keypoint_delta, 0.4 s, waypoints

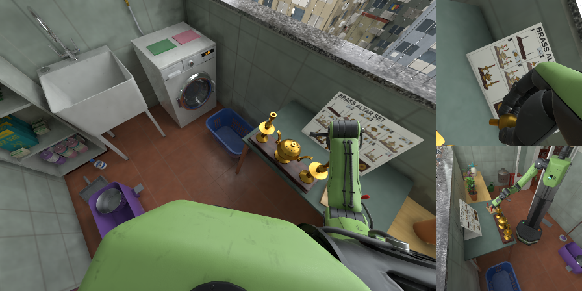R 509 581 318, 33 91 -24, 49 5 87, 16, tips 12 30 124, 24 58 125, 6 64 126, -10 43 56. Base. Camera 888, 0 88 48, 100 0 0

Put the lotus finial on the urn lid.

R424501518528500534502499512t505528489i496487495m500483492r500500500
